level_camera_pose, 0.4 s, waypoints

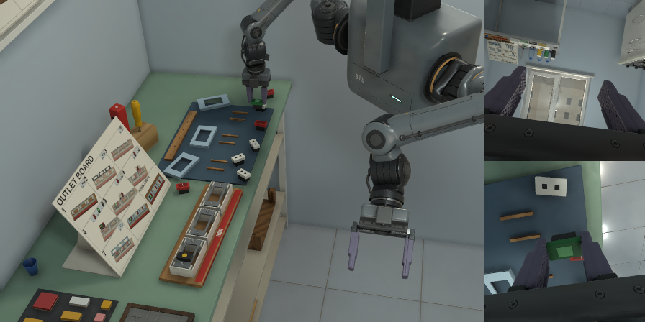R -31 1305 2008, 0 100 0, 97 0 -23, 42. L 205 983 879, -22 50 -84, 97 0 -26, 94. Base. Camera 1403, -4 62 78, 100 7 0
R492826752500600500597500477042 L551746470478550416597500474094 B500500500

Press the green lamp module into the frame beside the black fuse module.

R482822718500600500597500476032
